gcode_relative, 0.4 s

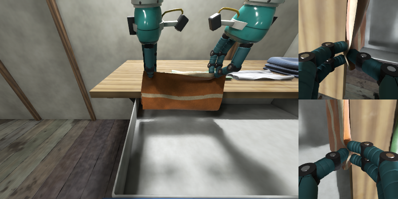R 491 -205 901, 31 5 -95, 95 0 31, 0, tips 0 -7 144, 12 7 145, -12 9 146. L 492 -4 899, 31 -5 -95, -95 0 -31, 0, tips 0 7 143, 12 -9 146, -12 -10 146. Base. Head 0 30. Camera 192 0 978, 87 0 -50, 0 -100 0

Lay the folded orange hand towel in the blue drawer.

T1 G91 G1 X-1.0 Y-0.4 Z-13.9
T2 G91 G1 X-1.1 Y-0.6 Z-14.2 A0.0 B0.0 C0.0 S0.1
